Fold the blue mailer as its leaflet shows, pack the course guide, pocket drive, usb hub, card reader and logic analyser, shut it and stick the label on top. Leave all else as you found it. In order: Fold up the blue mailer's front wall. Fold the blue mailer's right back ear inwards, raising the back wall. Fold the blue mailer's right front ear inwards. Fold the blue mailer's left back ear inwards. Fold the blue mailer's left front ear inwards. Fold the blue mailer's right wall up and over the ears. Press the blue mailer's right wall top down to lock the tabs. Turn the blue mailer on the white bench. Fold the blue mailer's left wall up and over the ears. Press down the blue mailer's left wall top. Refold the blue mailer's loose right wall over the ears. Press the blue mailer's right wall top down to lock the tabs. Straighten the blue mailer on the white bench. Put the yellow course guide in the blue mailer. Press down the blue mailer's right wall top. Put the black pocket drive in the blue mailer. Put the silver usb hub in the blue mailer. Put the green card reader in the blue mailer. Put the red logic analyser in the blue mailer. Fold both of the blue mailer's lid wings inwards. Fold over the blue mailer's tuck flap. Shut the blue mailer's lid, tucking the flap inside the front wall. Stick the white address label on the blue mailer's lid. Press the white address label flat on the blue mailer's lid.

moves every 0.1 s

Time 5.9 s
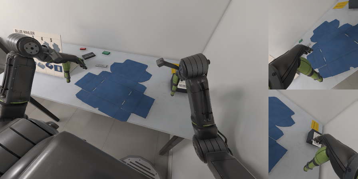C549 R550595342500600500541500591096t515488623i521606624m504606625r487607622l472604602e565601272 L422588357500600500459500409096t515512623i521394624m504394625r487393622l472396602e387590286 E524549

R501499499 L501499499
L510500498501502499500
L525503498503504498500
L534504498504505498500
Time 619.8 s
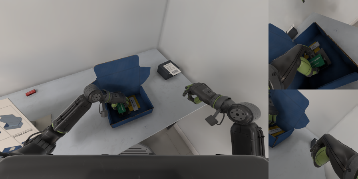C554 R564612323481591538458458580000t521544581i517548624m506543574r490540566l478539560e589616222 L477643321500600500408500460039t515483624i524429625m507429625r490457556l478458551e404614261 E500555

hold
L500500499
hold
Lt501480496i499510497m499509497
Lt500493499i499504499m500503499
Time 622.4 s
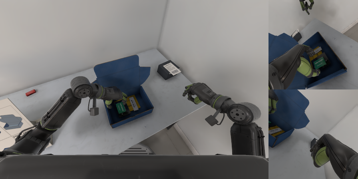C554 R564612323481591538458458580000t521544581i517548624m506543574r490540566l478539560e589616222 L474624315500600500408500460058t515490624i524417625m506417625r490460566l479461559e400609265 E500555

L480499491500496500500e486497482
L462500483500492500500
L453500478500491500500
L452498479500491500500
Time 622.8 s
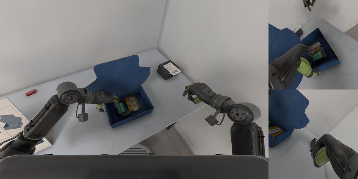C554 R564612323481591538458458580000t521544581i517548624m506543574r490540566l478539560e590616222 L462624310500600500412500452058t515490624i524417625m506417625r490460566l479461559e389605253 E500555

L452498479500490500500e465470449
L454499481500490500500
L457504487499487500500
L460508495499484501500e496485457
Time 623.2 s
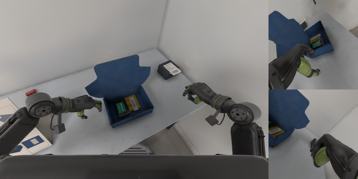C554 R564611323481591538458458580000t521544581i517548624m506543574r490540566l478539560e590616222 L442624302501600500421501439058t515490624i524417625m506417625r490460566l479461559e377592231 E500555

L461511500500481501500
L462511501500481501500
L462511505499481501500
L462508510500481500500
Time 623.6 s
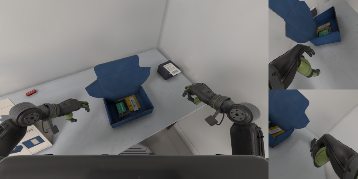C554 R564612323481591538458458580000t521544581i517548624m506543574r490540566l478539560e590616222 L426629303500600500441500419058t515490624i524417625m506417625r490460566l479461559e380591217 E500555

L462507514500480500500
L465505514500482501500
L479503510500489501500
L493500504
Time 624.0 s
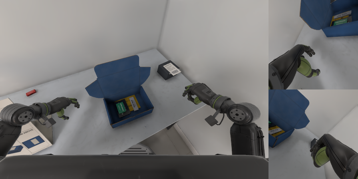C554 R564612323481591538458458580000t521544581i517548624m506543574r490540566l478539560e590616222 L412632308500600500462501408058t515490624i524417625m506417625r490460566l479461559e383594214 E500555

hold
L501499500
hold
hold
L501500501
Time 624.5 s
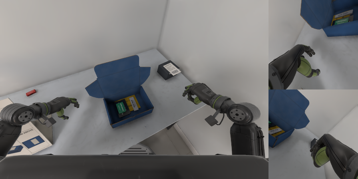C554 R564612323481591538458458580000t521544581i517548624m506543574r490540566l478539560e590616222 L412632308500600500462500407058t515490624i524417625m506417625r490460566l479461559e383594215 E500555

L502500501
hold
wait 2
Li499499500m500501500
Lt500505501i498493501m499510497
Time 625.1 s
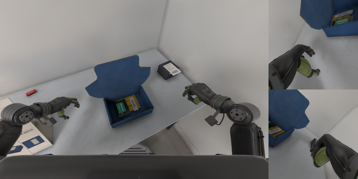C554 R564612323481591538458458580000t521544581i517548624m506543574r490540566l478539560e590616222 L412632308500600500462500407058t515490624i523416625m506418625r490460566l479461559e383594215 E500555

Lt500513501i495485501m498530481
Lt500518499i494482499m499535462
Lt500516497i494486497m501525459
Lt500510498
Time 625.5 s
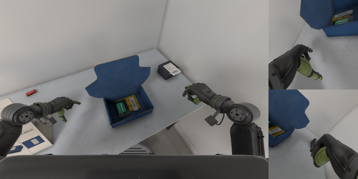C554 R564612323481591538458458580000t521544581i517548624m506543574r490540566l478539560e590616222 L412632308500600500462500407069t515509623i516396624m506456583r490460566l479461559e383594215 E500555

hold
Lm500500494
hold
hold
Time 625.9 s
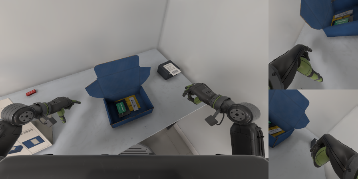C554 R564612323481591538458458580000t521544581i517548624m506543574r490540566l478539560e590616222 L412632308500600500462500407072t515513623i515394623m506456574r490460566l479461559e383594215 E500555

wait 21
L499499499 B500500499
L498499498500499500500 B500500496
L497499496500498500500 B500500493
L496500494500498500500 B501501491
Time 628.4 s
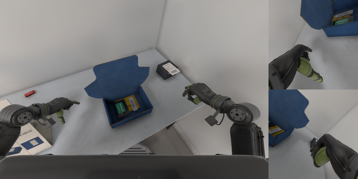C554 R564612323481591538458458580000t521544581i517548624m506543574r490540566l478539560e590616222 L411632307500600501464501407072t515513623i515394623m506456574r490460566l479461559e384594213 E500555

L495500492499498500500 B501501489
L494500491499497500500 B501501486
L492500490500496500500 B501501483
L492499488500496500500 B501501481
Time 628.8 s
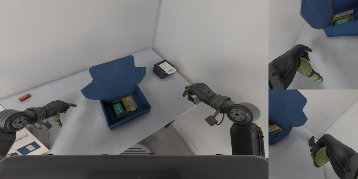C554 R564612323481591538458458580000t521544581i517548624m506543574r490540566l478539560e590616222 L408632303500600500468500405072t515513623i515394623m506456574r490460566l479461559e386593207 E500555

L492499487500496500500 B501501480
L491499486500496500500 B501501479
L490500485500496500500 B501501478
L490500484500496500500 B501501477
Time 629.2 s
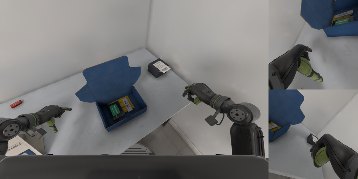C554 R564612323481591538458458580000t521544581i517548624m506543574r490540566l478539560e590616223 L404632297500600500474501403072t515513623i515394623m506456574r490460566l479461559e390592200 E500555

L491499484500496501500 B501501476
L492499484500495501500 B501501477
L492500484499495500500 B502501477
L492500484499496500500 B502501478
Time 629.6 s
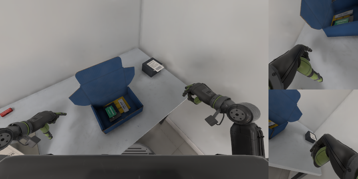C554 R564612323481591538458458580000t521544581i517548624m506543574r490540566l478539560e590616223 L400632289500600500481500402072t515513623i515394623m506456574r490460566l479461559e395591192 E500555

L493500486500496500500 B501501479
L493500487500496500500 B501501480
L494499487500497500500 B501501482
L495499489500497500500 B501501484
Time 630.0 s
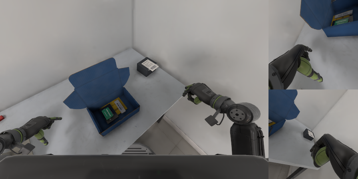C554 R564612323481591538458458580000t521544581i517548624m506543574r490540566l478539560e590616223 L397632283500600501486501401072t515513623i515394623m506456574r490460566l479461559e400589186 E500555

L496500491500497500500 B501501486
L497500492499498500500 B500501488
L498499494499498500500 B500500491
L498499496 B500500493
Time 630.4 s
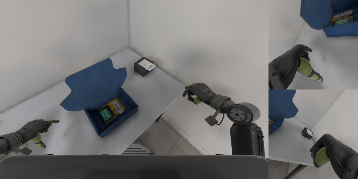C554 R564612323481591538458458580000t521544581i517548624m506543574r490540566l478539560e590616222 L396632280500600500489500401072t515513623i515394623m506456574r490460566l479461559e403588183 E500555

L499500498
hold
hold
hold
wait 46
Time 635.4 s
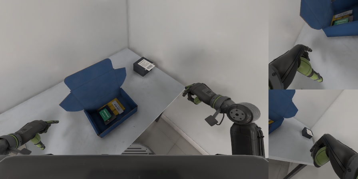C554 R564612323481591538458458580000t521544581i517548624m506543574r490540566l478539560e590616222 L396632280500600500489500401072t515513623i515394623m506456574r490460566l479461559e404587183 E500555

L498500502500499501500
L492500504501498503500e504508503
L485500506502496506500e508515506
L478500508502494509500e512522509
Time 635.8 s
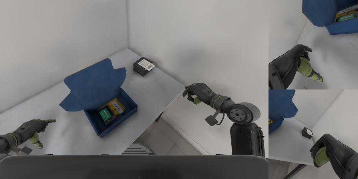C554 R564612323481591538458458580000t521544581i517548624m506543574r490540566l478539560e590616222 L391632281494600502494501400072t515513623i515394623m506456574r490460566l479461559e405590184 E500555

L473499510502492512500e515528514
L468499511502490513500e518532519
L465500510502487513500e521535525
L464500508501484512500e524537530
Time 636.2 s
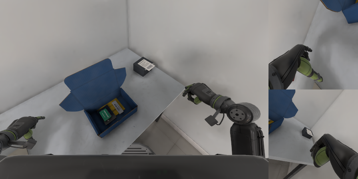C554 R564612323481591538458458580000t521544581i517548624m506543574r490540566l478539560e590616222 L376632285476597502510505401072t515513623i515394623m506456574r490460566l479461559e413604192 E500555

L467501506500482511500e525537536
L471502505499482510500e526535540
L476503503498481508500e527531544
L482504502497482505500e526526546
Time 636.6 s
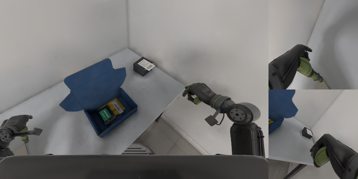C554 R564612323481591538458458580000t521544581i517548624m506543574r490540566l478539560e590616222 L364633286465593492536506407072t515513623i515394623m506456574r490460566l479461559e423618208 E500555

L488505502497483502500e525521545
L493505502497484501500e522516542
L497504502497487500500e520511537
L500503502497490499500e516507531
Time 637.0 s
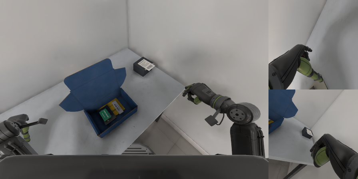C554 R564612323481591538458458580000t521544581i517548624m506543574r490540566l478539560e590616222 L361635286468593481554502416072t515513623i515394623m506456574r490460566l479461559e433626226 E500555

L501502502498492499500e512504523
L501502501499495499500
hold
hold
hold
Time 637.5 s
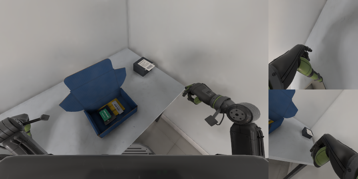C554 R564612323481591538458458580000t521544581i517548624m506543574r490540566l478539560e589616222 L361636286470593478559500420072t515513623i515394623m506456574r490460566l479461559e436627232 E500555

hold
hold
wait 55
L486501504496495503500t500483502i499518502e486499503
L472503508492490506500e469496504
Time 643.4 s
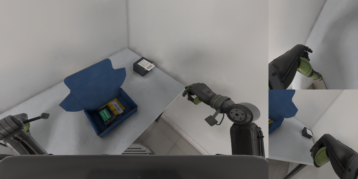C554 R563612323481591538458458580000t521544581i517548624m506543574r490540566l478539560e589616222 L357637287468591473563499423057t515503625i515405625m506456574r490460566l479461559e433626232 E500555

L466504510491488508500t500486501i500515501e464495507
L466505509491488509500t500491500i500510500
L467504509491488509500t500492500i500504500
L468502509491488508500t500497500i500504500
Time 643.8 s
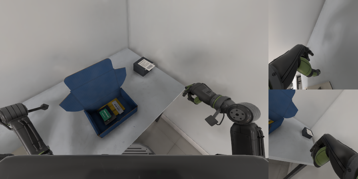C554 R564612323481591538458458580000t521544581i517548624m506543574r490540566l478539560e590616222 L343638290465582455576498436038t515490625i515417626m506456574r490460566l479461559e421624239 E500555

L467502510491488508500t500498500
L466503510492488508500t500498500
L464504508493490507500
L463504504495492506500t500501500i500502500
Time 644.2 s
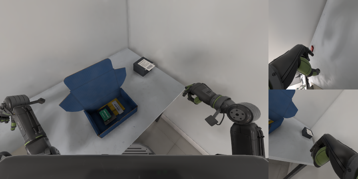C554 R564612323481591538458458580000t521544581i517548624m506543574r490540566l478539560e590616222 L328640293466572440586499449036t515488625i515419626m506456574r490460566l479461559e412620251 E500555

L461503501t501494499i501509499m501500498r500500498l500500499
L460502499500498501500t500498500i500503500m501500500r500499500l500499500
L458501497t500500499i500497500m500500501l500500501
L458502498500499500500t500502500r500500501l500500501
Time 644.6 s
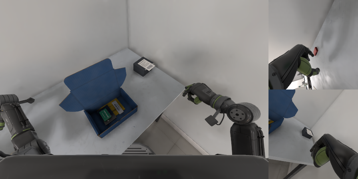C554 R564612323481591538458458580000t521544581i517548624m506543574r490540566l478539560e590616222 L310641292467570437588500453033t515487624i515421625m506456574r490459566l479461560e402613257 E500555

L459502498
L462502499501500500500
L477501499
hold
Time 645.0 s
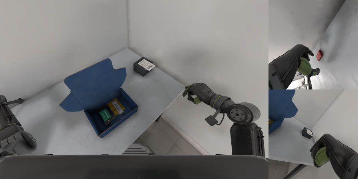C554 R564612323481591538458458580000t521544581i517548624m506543574r490540566l478539560e590616222 L297642292468571437589499454035t515487624i515419625m506456575r490460566l479461560e393604262 E500555

L501499500
hold
L499499500
L489504503
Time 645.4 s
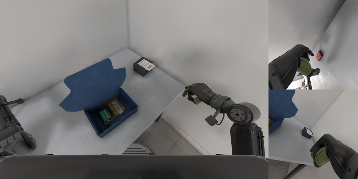C554 R564612323481591538458458580000t521544581i517548624m506543574r490540566l478539560e590616222 L296642292467571437588500453035t515487624i515419625m506456575r490460566l479461560e392604262 E500555

L481508506
L484511505
L492512502
L498510500
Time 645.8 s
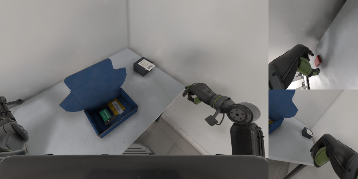C554 R564612323481591538458458580000t521544581i517548624m506543574r490540566l478539560e590616221 L291648294467571437589500453035t515487624i515419625m506456575r490460566l479461560e388596267 E500555

L500507499
hold
L501500500
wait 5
L501498499
hold
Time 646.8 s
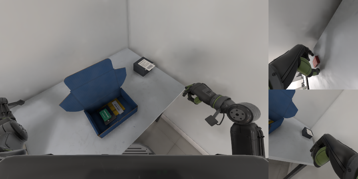C554 R564612323481591538458458580000t521544581i517548624m506543574r490540566l478539560e590616222 L290649294467571438588500453035t515487624i515419625m506456575r490460566l479461560e387595268 E500555

hold
L503498499t500494500i500505500
L504498498
Lt500495500i500505500
Lt500496500i500505500
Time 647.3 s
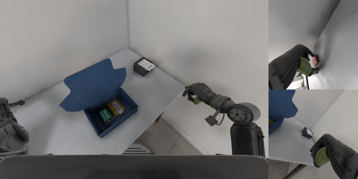C554 R564612323481591538458458580000t521544581i517548624m506543574r490540566l478539560e590616222 L291649293467571438588500453027t515482625i515424625m506456575r490460566l479461560e388597267 E500555

Lt500496500i500505500
Lt500496500i500505500
Lt500496500i500505500
Lt500496500i500505500
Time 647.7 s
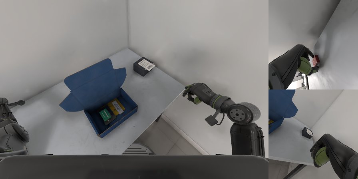C554 R564612323481591538458458580000t521544581i517548624m506543574r490540566l478539560e590616222 L291649293467571438588500453019t515478625i515429625m506456574r490460566l479461560e388597267 E500555

Lt500495500i500505500
Lt500495500i500505500
Lt500495500i500505500
Lt500496499i500505499m500500499
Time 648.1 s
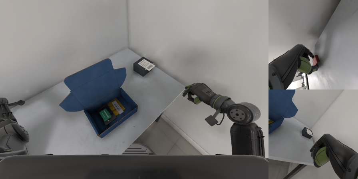C554 R564612323481591538458458580000t521544581i517548624m506543574r490540566l478539560e590616222 L291649293467571438588500453014t515474625i515433626m506456575r490460566l479461560e388597267 E500555

Lt500489496i501512496m500500497r500500497l500500498
L501496500t501481494i503519493
L502493500t501480494i503519494m500500497r500500497l501500497
L504491500t502480494m500500497r500500497
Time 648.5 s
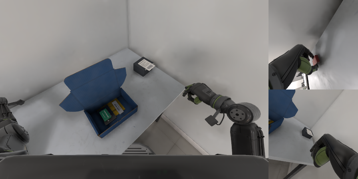C554 R564612323481591538458458580000t521544581i517548624m506543574r490540566l478539560e590616222 L291648293467571438588500453012t515473624i515435625m506456571r490460563l479461557e388597267 E500555

L507490500i503518494m500500497r500500497l501499497
L514488500m500500497r500500497
L520487500i503519493m500500497r500500497l500500498
L515491499m500500497r500499497l500500498
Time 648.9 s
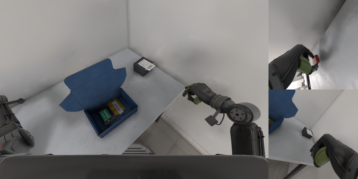C554 R564612323481591538458458580000t521544581i517548624m506543574r490540566l478539560e590616222 L296644294467571438588500453012t515472624i516435625m506456567r490460560l479460554e392603263 E500555

L506496499500499500500
Lm500500497r500499498l500499498
hold
L504498500
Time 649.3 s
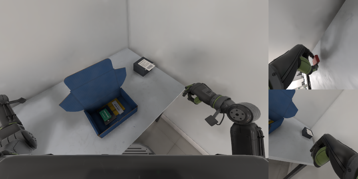C554 R564612323481591538458458580000t521544581i517548624m506543574r490540566l478539560e590616222 L298643293467571437589500454012t515472624i516435625m506456564r490459557l479459552e393604263 E500555

L520496500500501500500m500499499r499499499l500499499
L538495499
L546494497500501500500
L546493497500501500500
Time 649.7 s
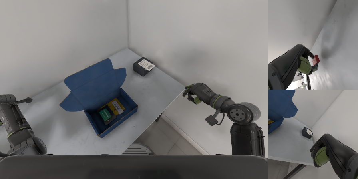C554 R564612323481591538458458580000t521544581i517548624m506543574r490540566l478539560e590616222 L311642293466571438588500452012t515472624i516435625m506455563r490458556l478458551e401612257 E500555

L545494497500501499500
L545495497501502499500
L545495492503506498500
L544494486505510496500e527515465
